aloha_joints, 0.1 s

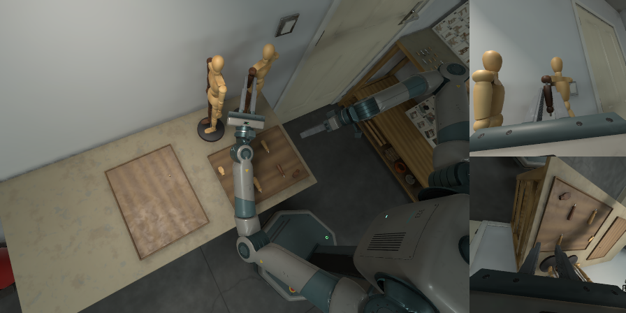R joints 88 70 -104 136 -118 50 -92, 508 -240 134, 39 38 -84, 13 88 46, 37. L joints 42 8 -36 87 -69 11 -74, 780 -97 360, 57 -72 40, -79 -62 0, 21. Torso joints 739. Base. Camera 530 405 1028, 14 -35 -93, -73 -66 14
[0.739, 0.136, -0.629, 1.513, -1.196, 0.194, -1.294, 0.16, 1.542, 1.214, -1.819, 2.376, -2.066, 0.871, -1.609, 0.29, 0.739, 0.000, 0.000, 0.000]

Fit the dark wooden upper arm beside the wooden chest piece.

[0.753, 0.147, -0.648, 1.519, -1.199, 0.177, -1.272, 0.01, 1.542, 1.214, -1.819, 2.376, -2.066, 0.870, -1.609, 0.29, 0.739, 0.000, 0.000, 0.000]
